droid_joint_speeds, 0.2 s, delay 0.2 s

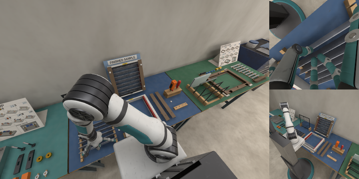R joints -56 36 126 2 19 55, 281 333 86, -2 -1 -100, 100 -2 -2, 19, tips 0 -17 146, 113 -37 129, 10 14 147, -10 14 147, -112 -36 129. Torso joints 830. Base. Camera 11 159 922, 59 -26 -76, -40 -92 0

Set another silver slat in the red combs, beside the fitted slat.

[-0.02, 0.17, -0.08, -0.03, -0.11, 0.05, 0.88, 0.000, 0.000, 0.000, 0.000, 0.000, 0.000, 0.000, 0.000, 0.000, 0.000, 0.000, 0.000, 0.000, 0.000, 0.000, 0.000, 0.000, 0.000, 0.00]
